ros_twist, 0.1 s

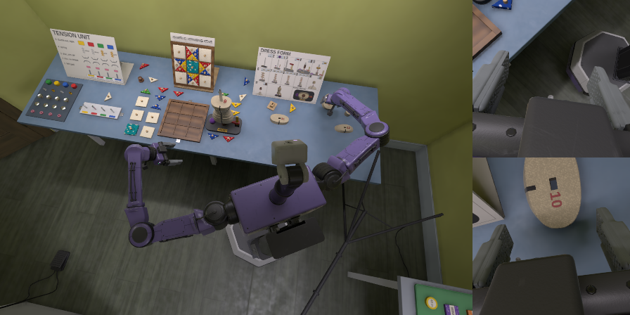R 532 -623 75, 35 -24 -90, -57 -82 0, 94. L 442 350 248, 7 -70 -71, -100 -9 0, 89. Base. Camera -74 207 1331, 34 -11 -93, -33 -94 -1

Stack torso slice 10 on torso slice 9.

right_twist: {linear: {x: 0.037, y: -0.027, z: -0.022}, angular: {x: -0.13, y: -0.19, z: 0.00}}
right_gripper: {position: 0.094}
left_twist: {linear: {x: 0.000, y: 0.000, z: 0.000}, angular: {x: 0.00, y: 0.00, z: 0.00}}
left_gripper: {position: 0.089}
cmd_vel: {linear: {x: 0.000, y: 0.000}, angular: {z: 0.00}}
